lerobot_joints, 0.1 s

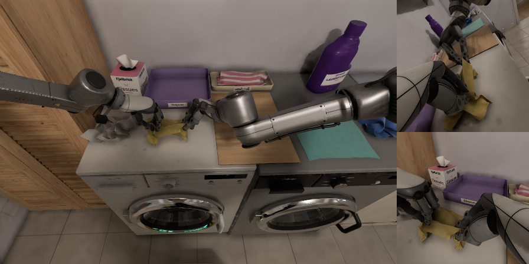R joints 76 48 -99 118 16 -39 130, 588 44 75, -9 58 -81, 99 15 0, 0, tips 17 42 135, 26 53 135, 6 54 137, -11 51 132. L joints 88 67 -116 103 -27 16 107, 585 162 62, 4 -9 -100, -36 93 -10, 0, tips 19 -51 131, 25 -64 136, 6 -60 134, -11 -57 131. Torso joints 713. Base. Head 0 49. Camera 134 1 559, 66 0 -76, 0 -100 0
{"right_j1.pos": 76.1, "right_j2.pos": 47.9, "right_j3.pos": -98.5, "right_j4.pos": 117.8, "right_j5.pos": 15.9, "right_j6.pos": -38.7, "right_j7.pos": 130.2, "right_grip.pos": 0, "right_thumb_x.pos": 17.0, "right_thumb_y.pos": 42.1, "right_thumb_z.pos": 135.3, "right_index_x.pos": 26.4, "right_index_y.pos": 53.1, "right_index_z.pos": 135.4, "right_middle_x.pos": 6.4, "right_middle_y.pos": 53.6, "right_middle_z.pos": 136.5, "right_ring_x.pos": -11.3, "right_ring_y.pos": 51.2, "right_ring_z.pos": 131.7, "left_j1.pos": 87.6, "left_j2.pos": 67.1, "left_j3.pos": -116.4, "left_j4.pos": 103.0, "left_j5.pos": -27.3, "left_j6.pos": 15.9, "left_j7.pos": 107.0, "left_grip.pos": 0, "left_thumb_x.pos": 19.0, "left_thumb_y.pos": -51.2, "left_thumb_z.pos": 130.5, "left_index_x.pos": 25.2, "left_index_y.pos": -63.8, "left_index_z.pos": 135.6, "left_middle_x.pos": 6.1, "left_middle_y.pos": -60.4, "left_middle_z.pos": 134.3, "left_ring_x.pos": -11.2, "left_ring_y.pos": -57.3, "left_ring_z.pos": 131.5, "t1.pos": 713.1, "forward.pos": 0.0, "left.pos": 0.0, "turn_left.pos": 0.0, "pan.pos": 0.0, "tilt.pos": 48.8}

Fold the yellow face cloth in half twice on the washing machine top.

{"right_j1.pos": 76.0, "right_j2.pos": 48.1, "right_j3.pos": -98.5, "right_j4.pos": 117.8, "right_j5.pos": 15.9, "right_j6.pos": -38.5, "right_j7.pos": 130.0, "right_grip.pos": 0, "right_thumb_x.pos": 20.7, "right_thumb_y.pos": 74.7, "right_thumb_z.pos": 120.9, "right_index_x.pos": 20.7, "right_index_y.pos": 36.3, "right_index_z.pos": 127.4, "right_middle_x.pos": 5.9, "right_middle_y.pos": 43.2, "right_middle_z.pos": 131.0, "right_ring_x.pos": -11.3, "right_ring_y.pos": 51.8, "right_ring_z.pos": 131.8, "left_j1.pos": 87.3, "left_j2.pos": 66.2, "left_j3.pos": -116.3, "left_j4.pos": 102.5, "left_j5.pos": -27.2, "left_j6.pos": 15.4, "left_j7.pos": 107.0, "left_grip.pos": 0, "left_thumb_x.pos": 20.0, "left_thumb_y.pos": -67.2, "left_thumb_z.pos": 122.6, "left_index_x.pos": 22.3, "left_index_y.pos": -46.7, "left_index_z.pos": 128.6, "left_middle_x.pos": 5.8, "left_middle_y.pos": -55.2, "left_middle_z.pos": 132.1, "left_ring_x.pos": -11.2, "left_ring_y.pos": -57.2, "left_ring_z.pos": 131.5, "t1.pos": 713.2, "forward.pos": 0.1, "left.pos": -0.1, "turn_left.pos": 0.0, "pan.pos": 0.0, "tilt.pos": 48.8}
